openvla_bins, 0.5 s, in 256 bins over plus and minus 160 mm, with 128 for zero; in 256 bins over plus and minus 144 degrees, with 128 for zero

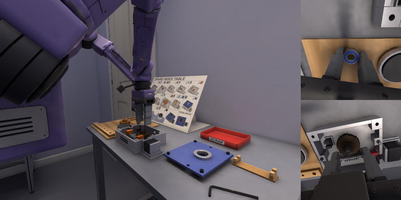R -27 80 598, 3 99 13, 60 9 -80, 46. L -42 126 776, 2 99 13, -90 8 -43, 30. Base. Camera 253, -2 -99 -14

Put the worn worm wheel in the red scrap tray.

127 128 128 128 128 128 117 128 128 128 128 128 128 131 128 128 128
